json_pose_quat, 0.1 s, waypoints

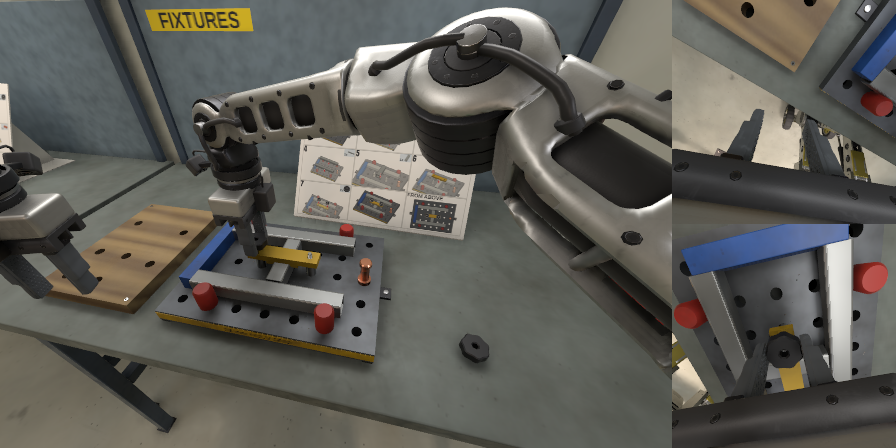R 486 100 91, 0 0 -100, 96 -27 0, 36. L 375 322 132, 0 0 -100, 2 -100 0, 46. Base. Head -6 37. Camera 127 -9 393, 79 -8 -61, -10 -100 0
{"right": {"position": [0.486, 0.100, 0.091], "rotation": [0.001, 0.796, 0.605, 0.000], "gripper": 0.036}, "left": {"position": [0.375, 0.322, 0.132], "rotation": [0.001, -1.000, -0.011, 0.001], "gripper": 0.046}, "base": [0.000, 0.000, 0.000], "head": [-0.100, 0.650]}

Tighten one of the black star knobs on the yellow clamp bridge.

{"right": {"position": [0.485, 0.101, 0.091], "rotation": [0.001, 0.794, 0.608, 0.000], "gripper": 0.047}}
